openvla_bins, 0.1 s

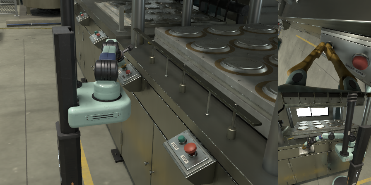R -90 -157 1907, 18 27 95, 36 88 -32, 0. Camera 1537, 3 -92 -40

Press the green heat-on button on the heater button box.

126 125 126 127 129 128 0
